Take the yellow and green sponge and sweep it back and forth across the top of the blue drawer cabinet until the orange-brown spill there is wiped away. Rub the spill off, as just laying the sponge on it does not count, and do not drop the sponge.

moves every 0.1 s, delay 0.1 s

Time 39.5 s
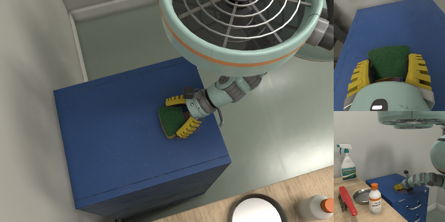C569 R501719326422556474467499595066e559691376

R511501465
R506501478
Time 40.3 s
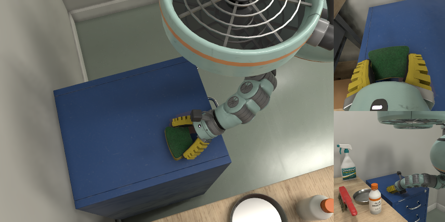C569 R503717315423557473466500594066e556690368

R473485493500489500500e488497499
R465486491500485501500e482500498
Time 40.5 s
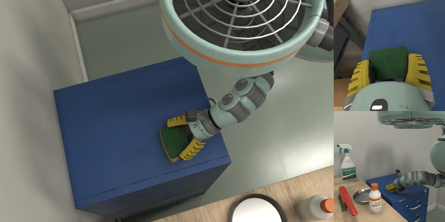C569 R498714313426558467459500591066e554688367

R462488489499483501500e477499495
R457491488499482501500e469500492
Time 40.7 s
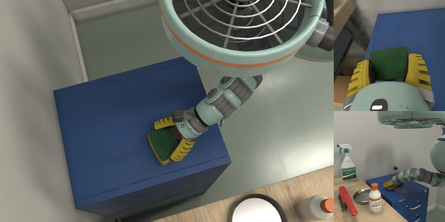C569 R490712311430558458448500586066e549688366

R452492488499482501500e462498490
R451496487500482501500e456497488
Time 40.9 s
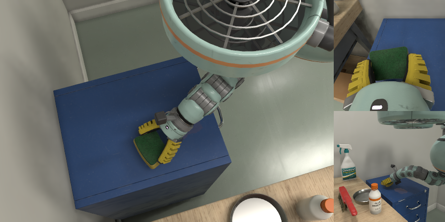C569 R480710308436558449438500578066e541688363

R451498486499481501500e449500490
R453502487499481501500
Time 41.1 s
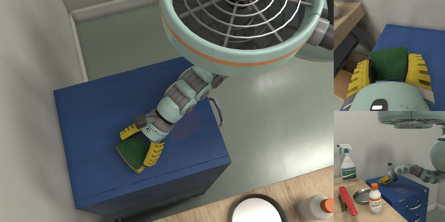C569 R469710304443557441428499569066e530688361

R454503488499481501500
R458507489500481500500
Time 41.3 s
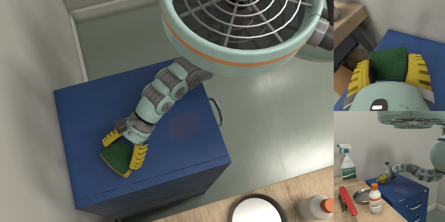C569 R459711301451557434419499559066e517689360

R464509492500483500500e444499506
R471512494500488500500e455496507
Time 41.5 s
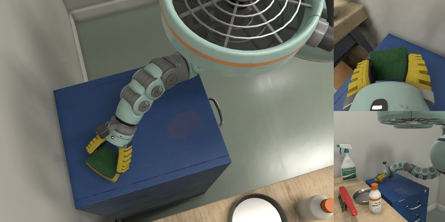C569 R451713299460557429413499549066e505689361

R478514496500493500500
R486513498
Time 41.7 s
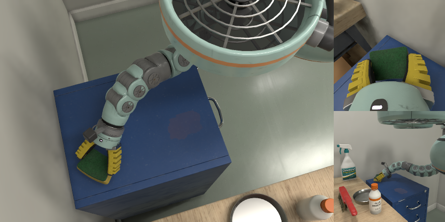C569 R446716297464557426410499544066e496688362

R493511500
R498507500
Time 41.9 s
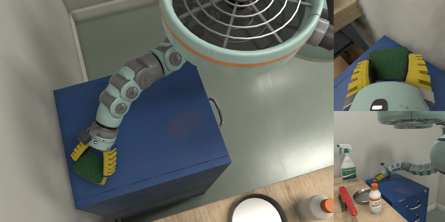C569 R444718297464557426410500543067e494689363

R499503501500500500500
hold
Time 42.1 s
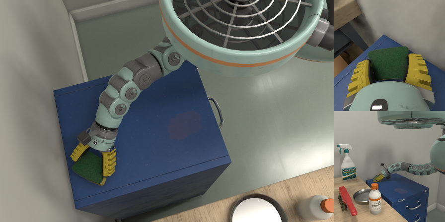C569 R444719297464557426410500543066e494689363

hold
R500500500500500500500
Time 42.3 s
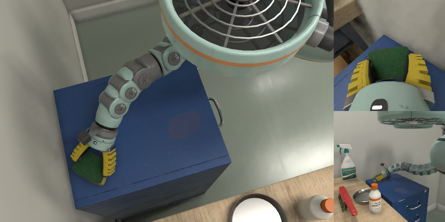C569 R444719297465557426410500543066e494689363

hold
hold
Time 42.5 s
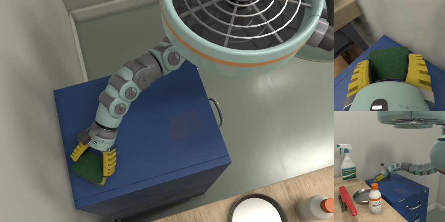C569 R444718297465557426410500543066e494689363

hold
R500501501500500500521
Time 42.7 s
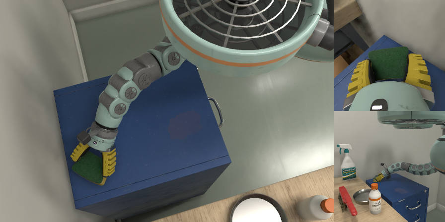C569 R444718297465557425410500543066e494689363

hold
hold
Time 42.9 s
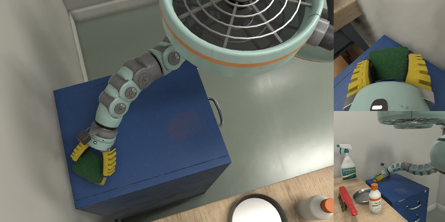C569 R444718297465557425410500543066e494689363

hold
hold
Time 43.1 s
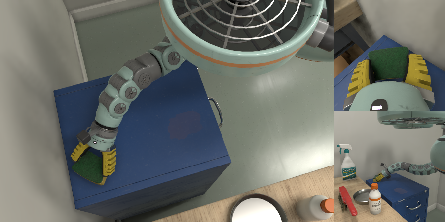C569 R444718297465557425410500543074e494689363

R500501500
hold
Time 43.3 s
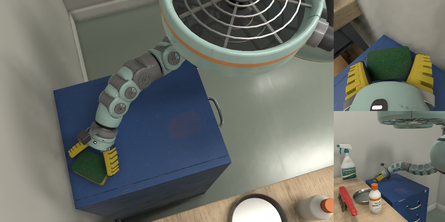C569 R444718297465557426410500543087e494689363

hold
hold
